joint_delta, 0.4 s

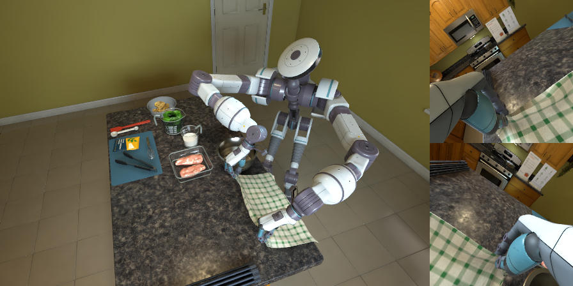R joints 145 33 -112 111 75 -95 122, 731 -116 106, -1 0 -100, 68 -73 -1, 0, tips 21 49 153, 31 65 155, 4 59 153. L joints 119 31 -80 58 103 -53 -26, 1006 137 109, 11 -12 -99, -67 73 -17, 0, tips 21 -47 153, 31 -63 155, 5 -61 153. Torso joints 383. Camera 1636 254 1156, -67 -36 -65, -45 89 -3

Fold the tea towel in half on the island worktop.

R464526466461441554466501t505538482i497474488m503490495 L453434523414513570438500t505462482i497528487m501509494
